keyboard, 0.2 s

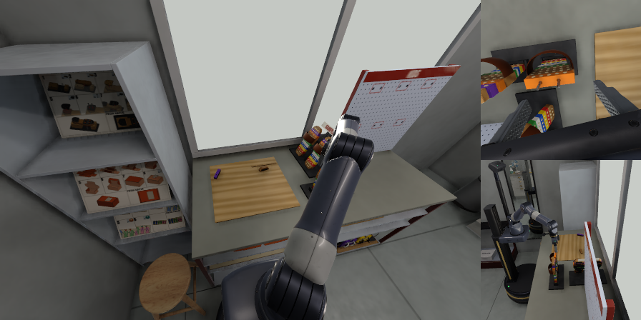R 459 576 612, 0 100 2, -93 0 -36, 98. Base. Head -12 43. Camera 843, 0 68 73, 100 0 0

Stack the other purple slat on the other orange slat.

> a43 f9 w11 q15 j2
